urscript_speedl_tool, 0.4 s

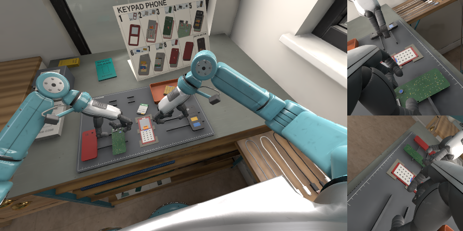R -7 435 285, 4 100 -4, -96 2 -28, 31, tips 15 15 108, 16 79 109, 6 43 74. L -196 449 237, 10 94 -34, -96 0 -29, 29, tips 16 -17 107, 16 -77 107, 6 -43 74. Base. Camera 480, 0 81 58, 100 0 0

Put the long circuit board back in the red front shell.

speedl(in_tool([-0.026, -0.181, 0.015, -0.06, -0.44, -0.02]), a=5) # right
rq_move(171) # right
set_thumb([0.000, 0.000, 0.000]) # right
set_index([0.000, 0.000, 0.000]) # right
set_middle([0.000, 0.000, 0.000]) # right
speedl(in_tool([0.000, -0.001, 0.001, 0.00, 0.00, 0.00]), a=5) # left
rq_move(179) # left
set_thumb([0.000, 0.000, 0.000]) # left
set_index([0.000, 0.000, 0.000]) # left
set_middle([0.000, 0.000, 0.000]) # left
set_base([0.000, 0.000, 0.000])
